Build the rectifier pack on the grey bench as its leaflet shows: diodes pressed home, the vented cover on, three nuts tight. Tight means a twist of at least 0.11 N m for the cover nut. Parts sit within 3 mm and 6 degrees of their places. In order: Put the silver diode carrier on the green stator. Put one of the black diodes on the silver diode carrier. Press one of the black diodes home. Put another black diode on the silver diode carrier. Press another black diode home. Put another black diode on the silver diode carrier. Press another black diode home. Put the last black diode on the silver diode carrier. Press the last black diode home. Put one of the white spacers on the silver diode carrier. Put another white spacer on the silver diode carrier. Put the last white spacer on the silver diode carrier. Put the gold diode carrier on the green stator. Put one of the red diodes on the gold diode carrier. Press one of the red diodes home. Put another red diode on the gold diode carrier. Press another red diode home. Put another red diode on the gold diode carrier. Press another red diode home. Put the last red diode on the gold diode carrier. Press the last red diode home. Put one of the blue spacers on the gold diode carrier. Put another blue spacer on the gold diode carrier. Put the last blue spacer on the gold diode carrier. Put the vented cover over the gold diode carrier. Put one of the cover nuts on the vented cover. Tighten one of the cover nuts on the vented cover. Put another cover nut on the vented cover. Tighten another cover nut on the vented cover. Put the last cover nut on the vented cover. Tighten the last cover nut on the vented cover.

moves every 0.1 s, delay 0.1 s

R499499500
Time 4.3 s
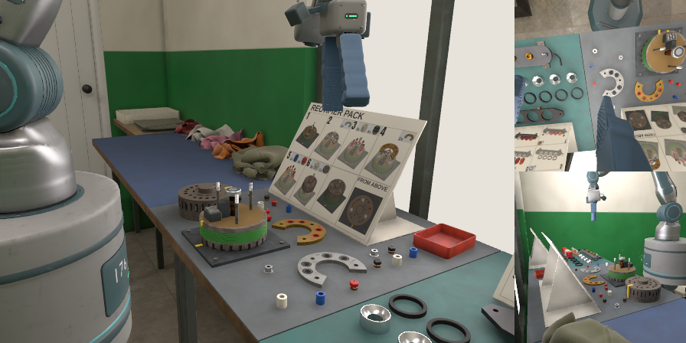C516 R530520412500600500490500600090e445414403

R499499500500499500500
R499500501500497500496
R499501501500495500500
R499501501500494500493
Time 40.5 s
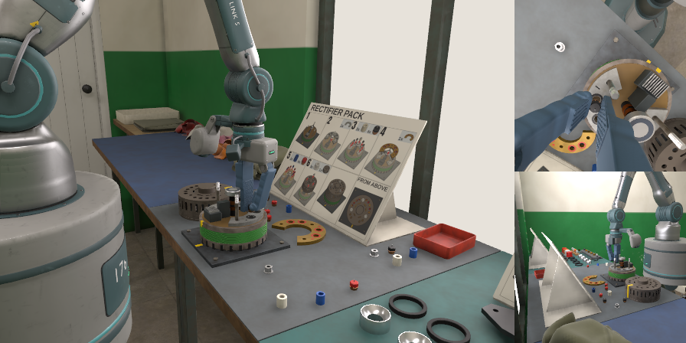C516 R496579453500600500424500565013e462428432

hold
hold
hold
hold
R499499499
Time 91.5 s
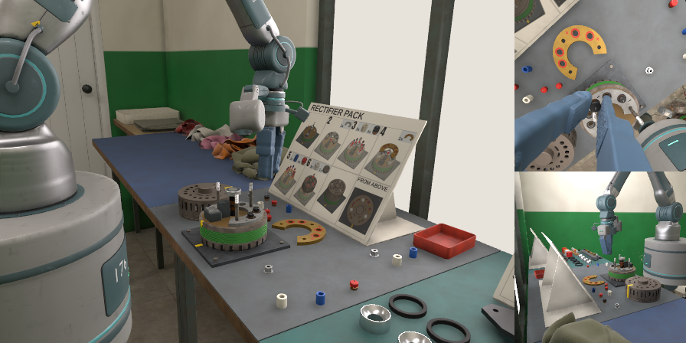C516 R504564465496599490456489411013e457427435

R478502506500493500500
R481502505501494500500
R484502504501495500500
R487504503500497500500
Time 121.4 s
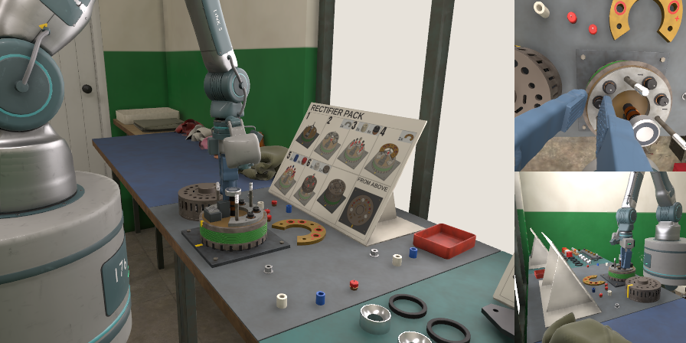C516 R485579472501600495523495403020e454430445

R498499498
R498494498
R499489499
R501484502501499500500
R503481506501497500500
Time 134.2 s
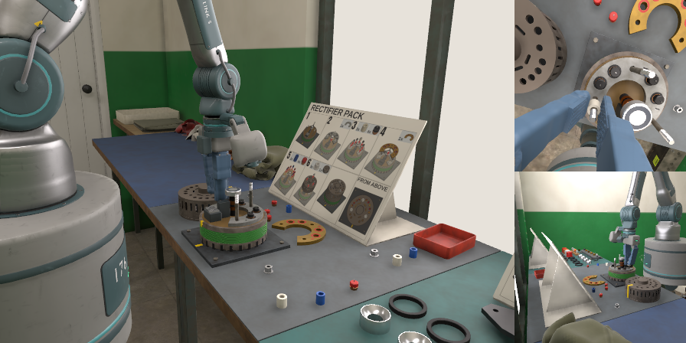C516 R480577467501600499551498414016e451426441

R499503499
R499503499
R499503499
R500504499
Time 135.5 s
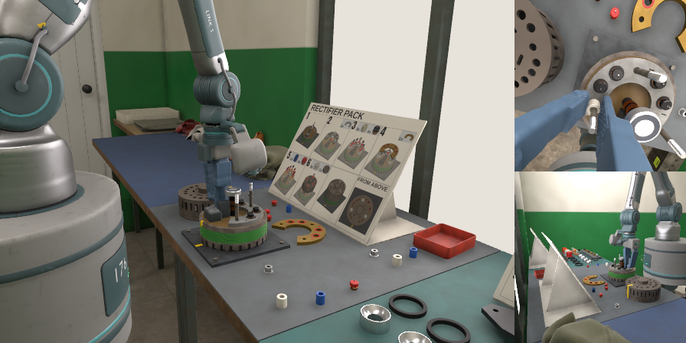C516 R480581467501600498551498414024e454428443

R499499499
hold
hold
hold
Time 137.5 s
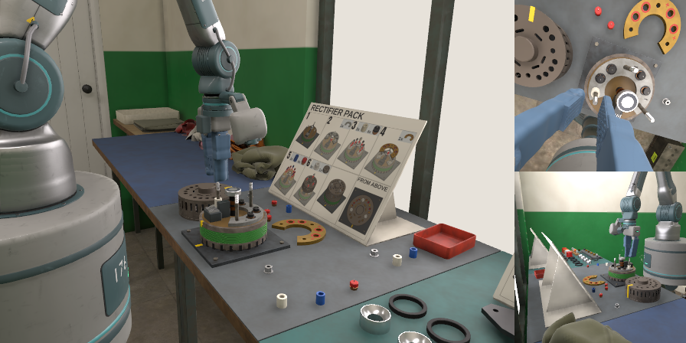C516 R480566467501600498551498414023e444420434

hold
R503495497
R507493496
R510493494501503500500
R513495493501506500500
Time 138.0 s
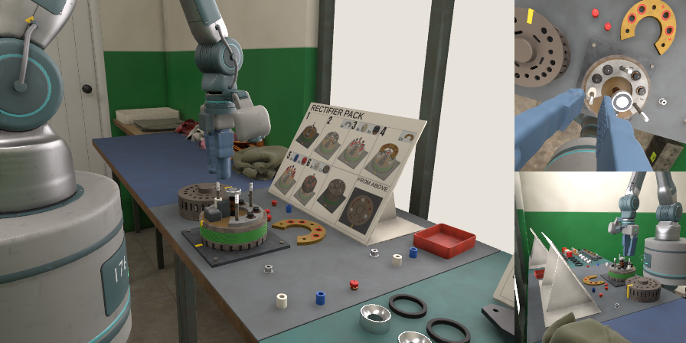C516 R482565466501600499550498414023e444419433

R516496492500508500500
R518497492500510500500
R521497490500511500500
R524497489500512500500
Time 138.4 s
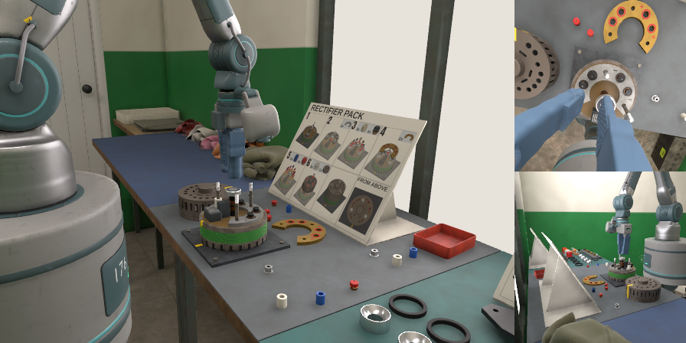C516 R489563463500600499539499408023e447420431

R527497487500513500500
R530498486500513499500
R534499485500514499500
R537499484500515500500
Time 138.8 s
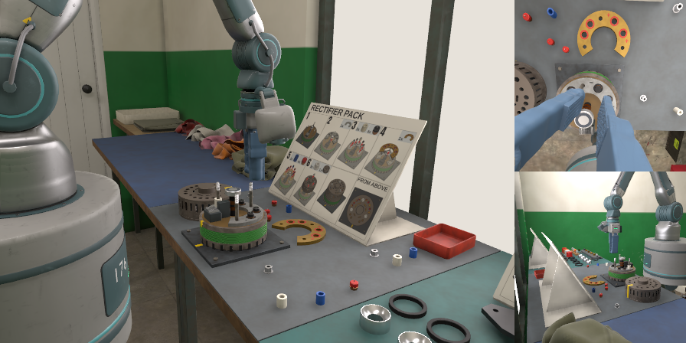C516 R502563458500600499521499402023e453422428

R540500482500517500500
R542501481500517499500
R544504481500517499500
R545506480500518500500
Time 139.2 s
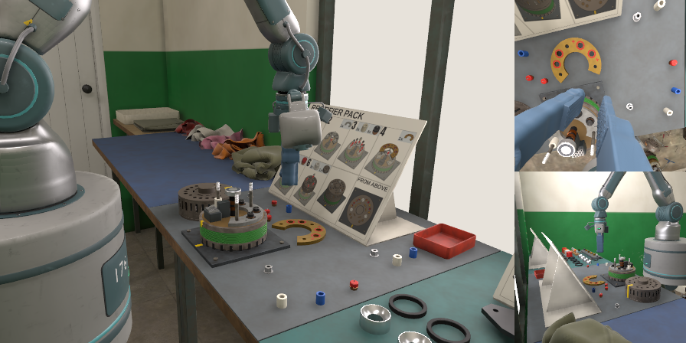C516 R519564451500600500496500400023e462426425

R545509480500518500500
R544511480500518499500
R543512481499518499500
R541513483499517499500
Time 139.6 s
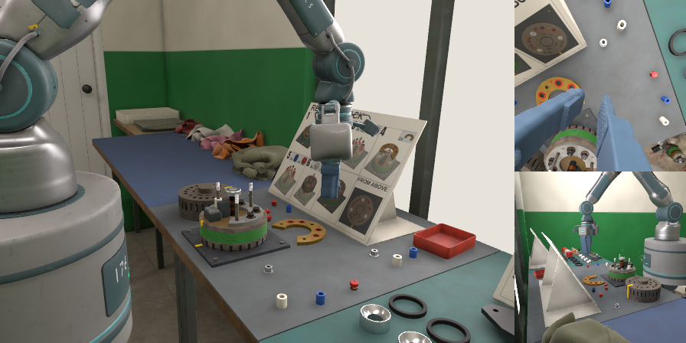C516 R539568442499600500469500405023e475434422

R538514484500516499500
R535515485500516499500
R532515486500515499500
R529516488500514499500
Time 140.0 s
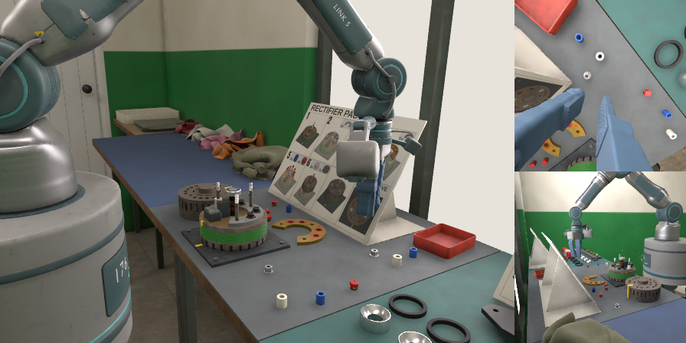C516 R555575436499600500447499415023e486445419

R524516489500513499500
R519517491500512498500
R514517493500511498500
R509517495500510499500
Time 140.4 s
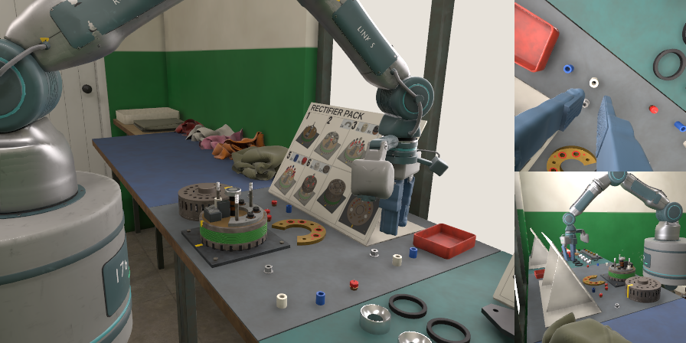C516 R565583431499600500432500427023e494455417

R505516497500509500500
R503514499500507499500
R500513500500504499500
R499511500
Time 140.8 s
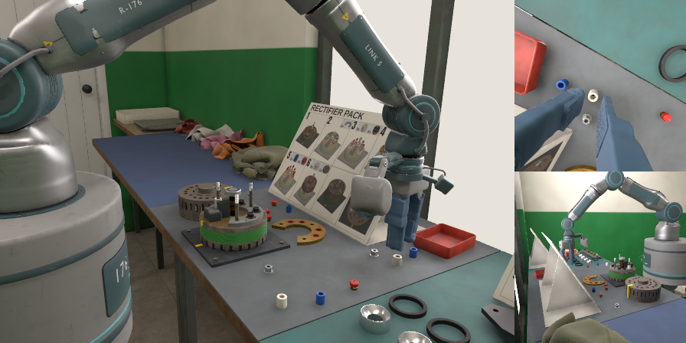C516 R568590430500600500424500436023e497461417

R499506500
hold
R499498499
hold
hold
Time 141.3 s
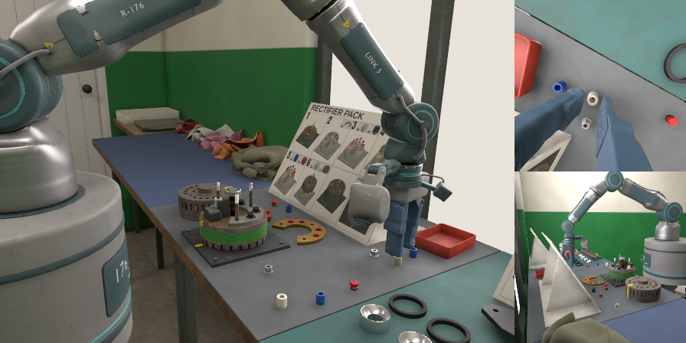C516 R568592430500600500423500436023e498463417

R500500500
hold
R500501500
R501502500
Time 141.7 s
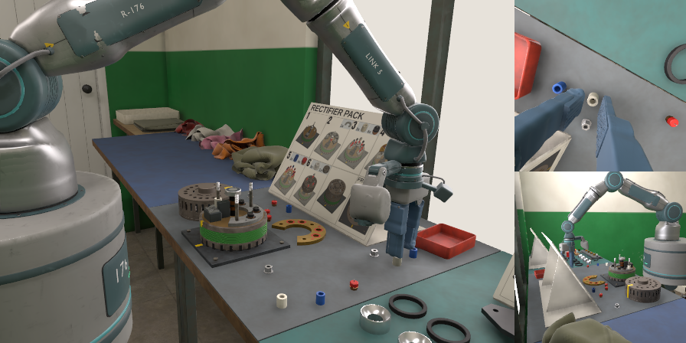C516 R568593430500600500423500436023e499464417

R501502499
R500501499500501500500
hold
hold
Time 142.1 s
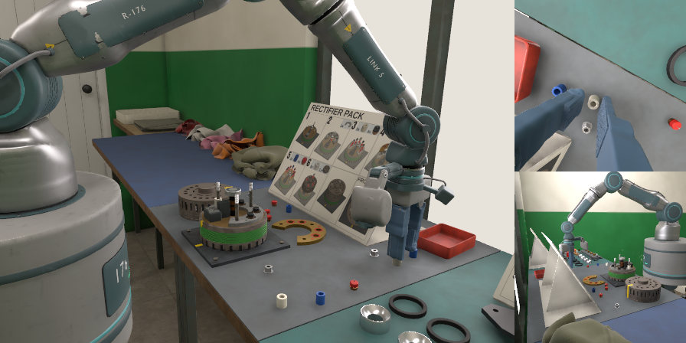C516 R569594430500600500423500437023e499465417

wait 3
R499499500
hold
hold
R499500500
R499502500
R499504500
R499505500501499500500
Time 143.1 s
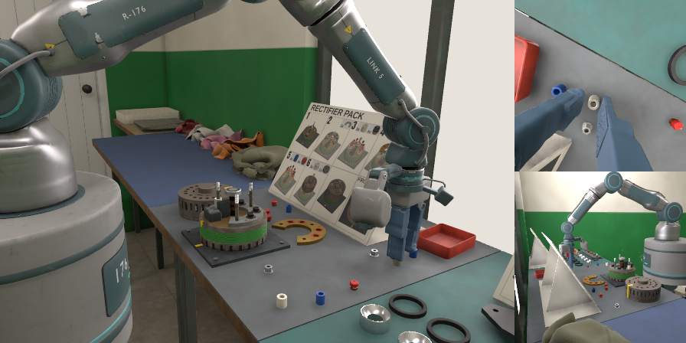C516 R569595430500600500423500436023e499465417

R499505500
R499505500
R499505500
R500504500
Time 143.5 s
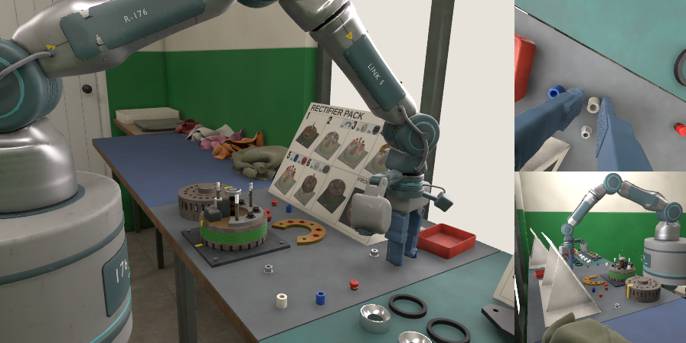C516 R569597430500600501423500436023e500467417

R500503499
hold
hold
R499499500
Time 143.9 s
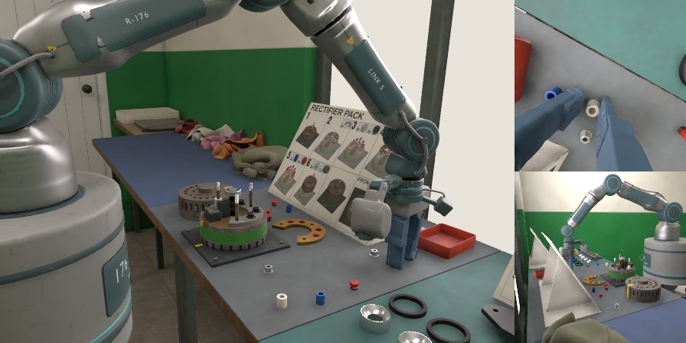C516 R569599430500600501423500436023e501469417

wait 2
R500499500500500500495
hold
R500499501
hold
R499499500
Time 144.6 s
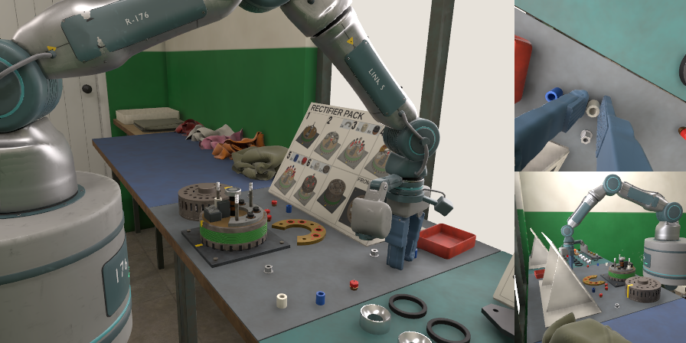C516 R569599431500600500423500436018e501469417

hold
R499499499500500500494
hold
hold
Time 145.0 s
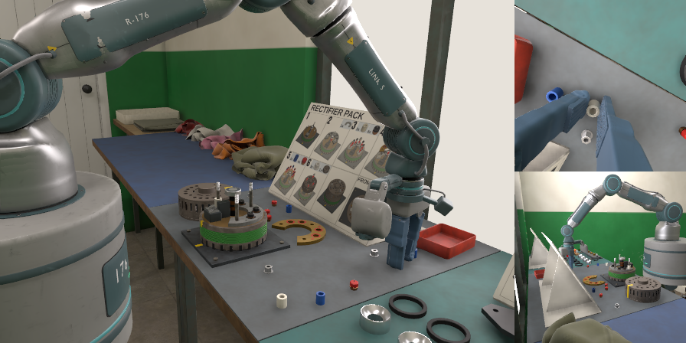C516 R569599431500600500423500436016e501469417

hold
R499499500500500499494
hold
R499499500500500500500
hold
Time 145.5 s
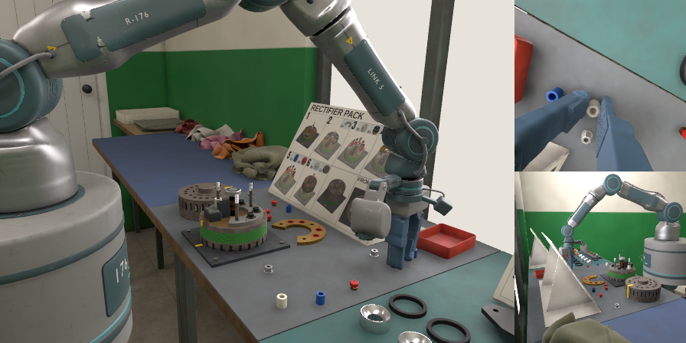C516 R569599431501600500423501436016e501469417

hold
R499493500
R499488500
R498484500
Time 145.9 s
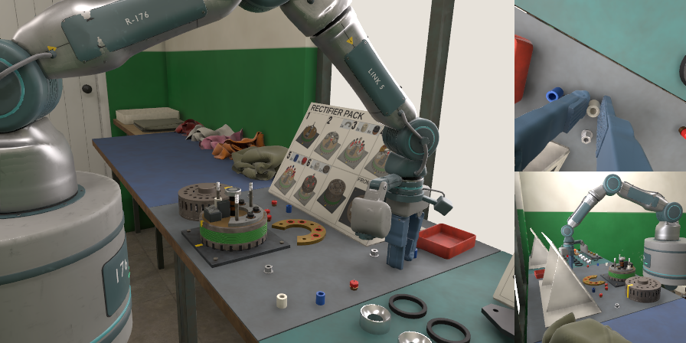C516 R569599431500600500423500436016e501468417

R497483500
R497480501
R495478502
R490476504
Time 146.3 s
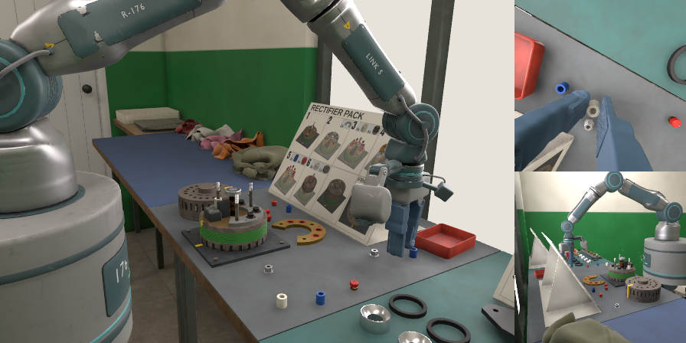C516 R569592431500600500423500436016e498463417

R485475506
R479475508
R475476511
R471476513
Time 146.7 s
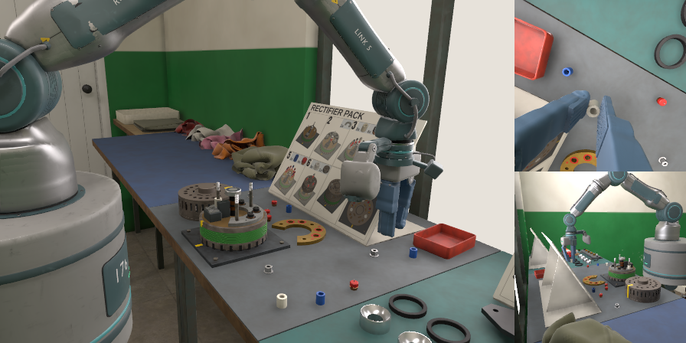C516 R563582434501600500423501436016e493454418

R467477515
R463477516
R461478518
R459480518
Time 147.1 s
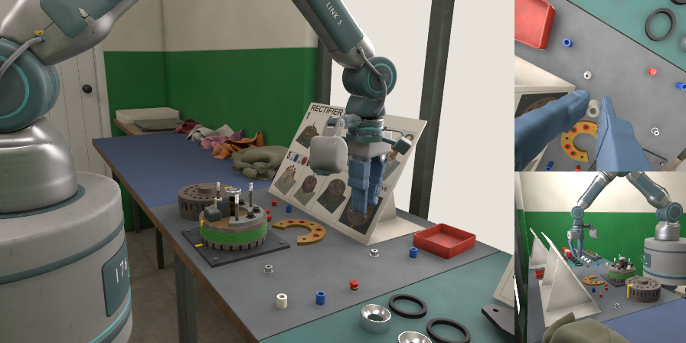C516 R550572440501600500423501436016e482442421

R458483519
R458486520
R457489520
R458492519
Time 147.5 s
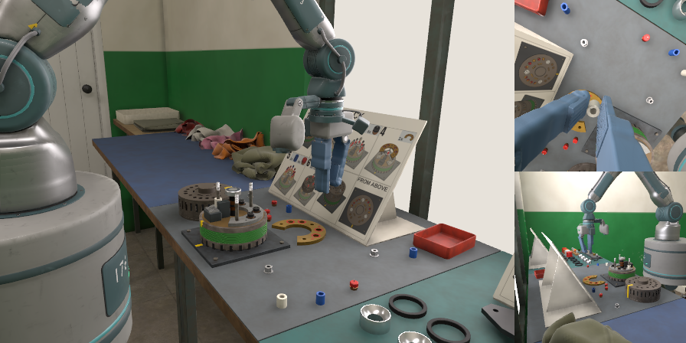C516 R532565449501600500423501436016e470432424

R460494518500501501500
R462496516
R465498515
R469499513
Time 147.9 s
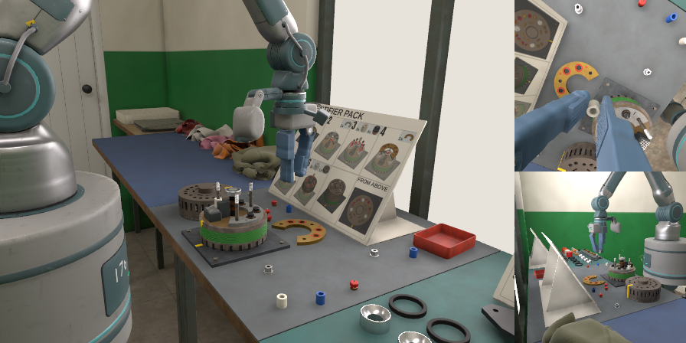C516 R515563457501600500423500437016e461426428

R472500512
R475501510
R478501509
R482501507
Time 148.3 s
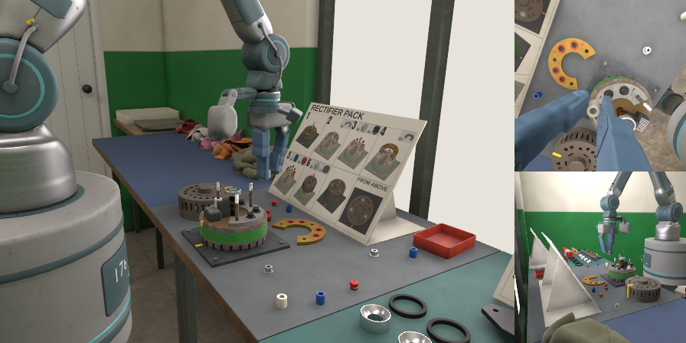C516 R503564463500600500423500437016e455423431

R485502506
R488504505
R491505503
R495504501
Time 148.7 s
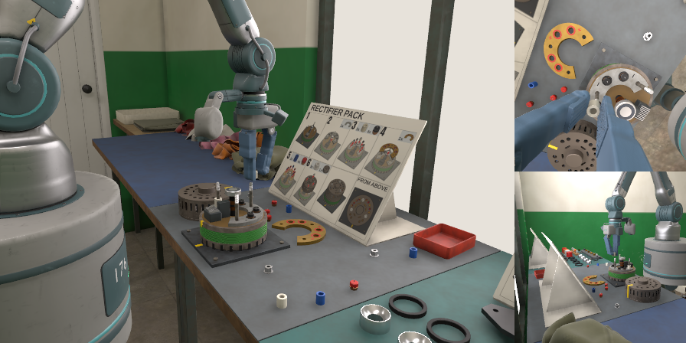C516 R497565466500600500423500437016e453423433

hold
hold
R499498499
hold
hold
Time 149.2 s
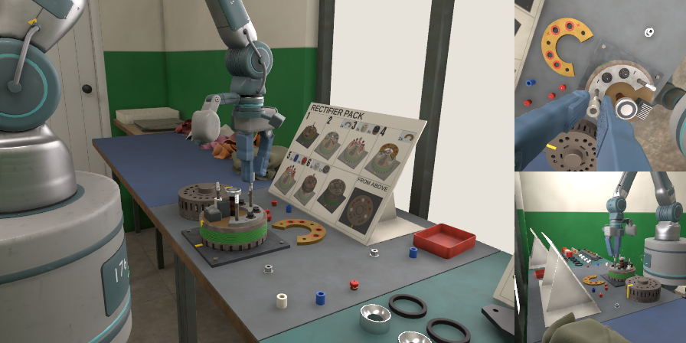C516 R496566467500600500423500437016e453424433

R499499498
R499500498
R499500498500499500500
R499500498
hold
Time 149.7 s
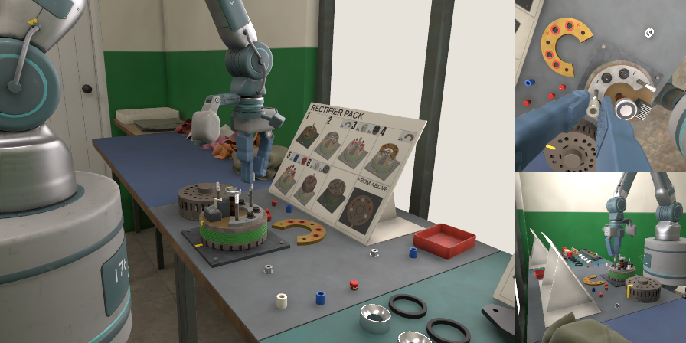C516 R496567466500600500423500436016e453424433

R499499498
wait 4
R499499499
R499500499
hold
R499501499
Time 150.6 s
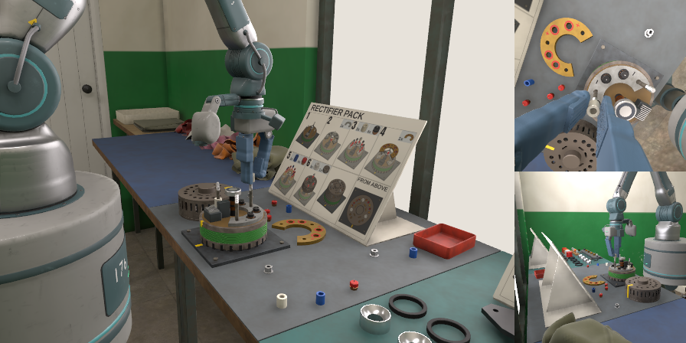C516 R496567466500600500423500436016e453424434

R499501499
R499501499
R499501499
R499501499
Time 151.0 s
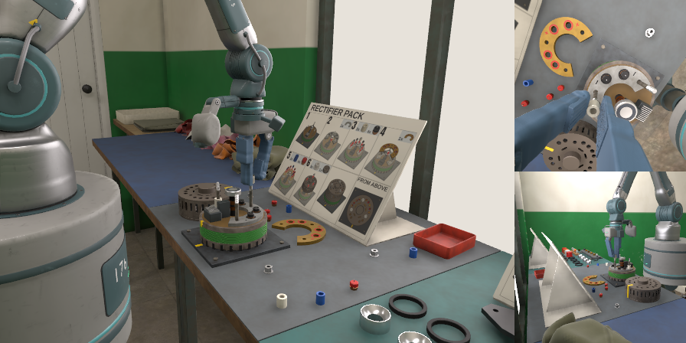C516 R496568466500600500423500436016e454424434

R499502499
R499503499
R499504499
R499504499
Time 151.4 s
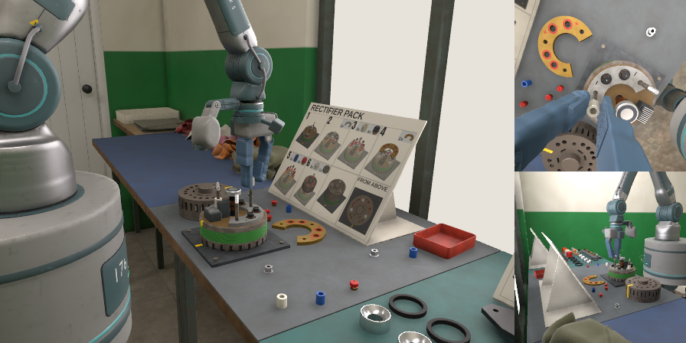C516 R496569466500600500423500436016e455425435

R499504499
R499503498
R499503498
R499503499
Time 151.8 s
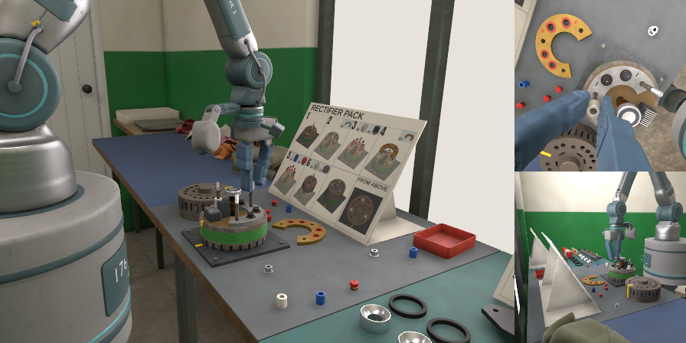C516 R496572466500600500423500436016e456426436

R499503499
R499503499
R499503499
R499503499
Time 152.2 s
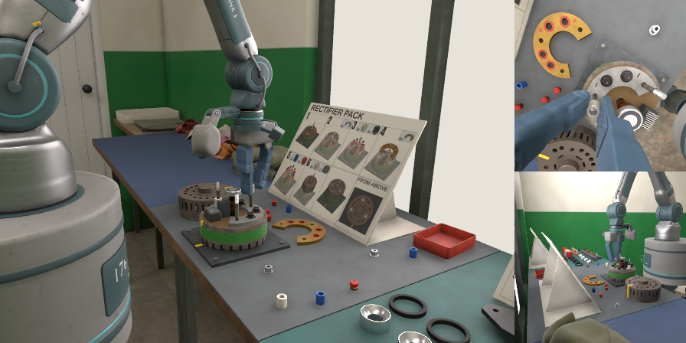C516 R496573466500600500423500436016e457427436

R499504499
R499504499
R499504499
R499503499
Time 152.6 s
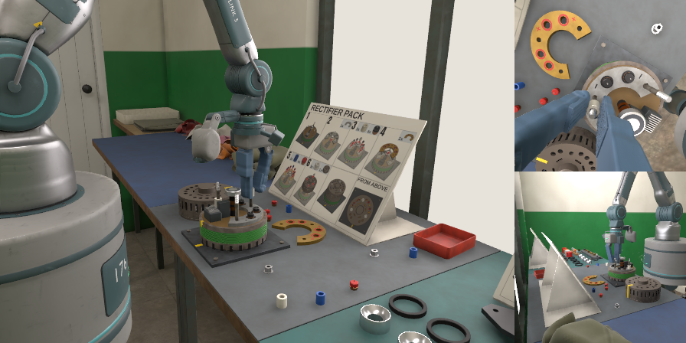C516 R496576466500600500423500436016e458428437

R499503499
R500503499
R500504498
R499504499
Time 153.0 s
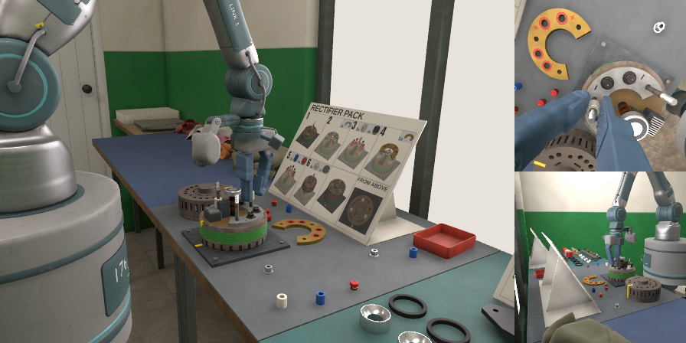C516 R496577466500600500423500436016e460429438

R499504499
R499503499
R499503499
R499503499
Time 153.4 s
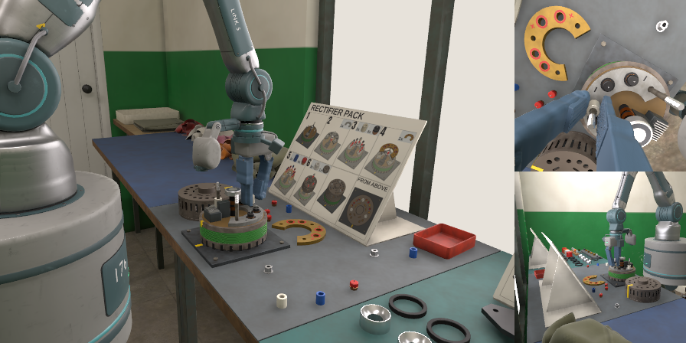C516 R496580466500600500423500436016e461431439

R499502499
hold
hold
R499499499
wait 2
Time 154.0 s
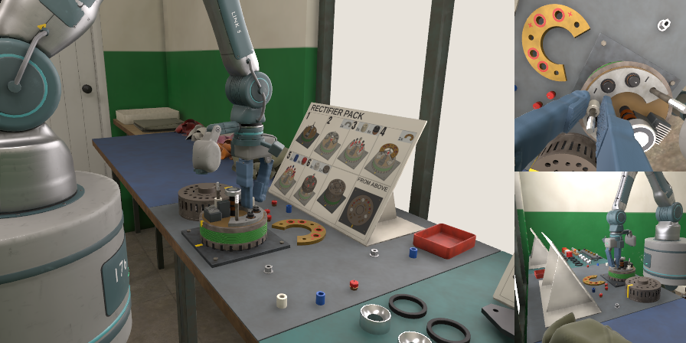C516 R496581466500600500423500436016e462432440

R499499499500501500515
R499499499500501500506
R499499499500500500500
hold
hold
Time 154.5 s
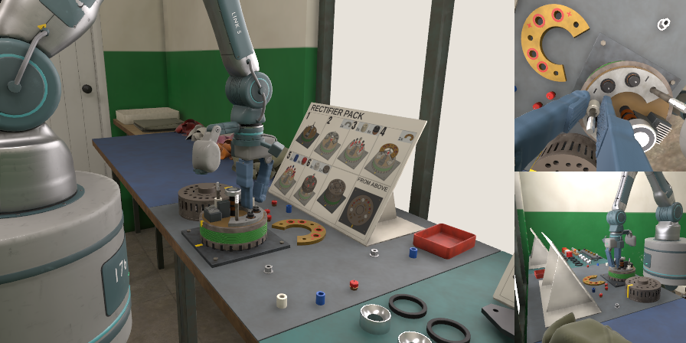C516 R496581466500600500423499436016e462432440

hold
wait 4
R500498499
R499496499
R499494499
